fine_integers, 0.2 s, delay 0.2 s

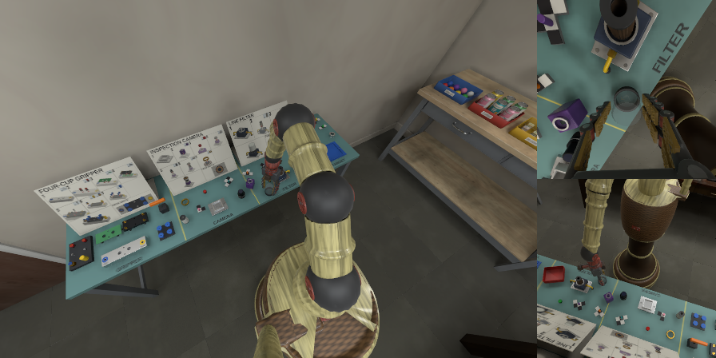R 589 -41 46, -7 9 -99, -78 -62 0, 63. Camera 46 167 1062, 50 -19 -84, -35 -94 0
58917,-4129,4604,-27797,13397,1561,6350

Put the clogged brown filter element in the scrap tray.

58928,-4187,5719,-27801,13402,1574,6352
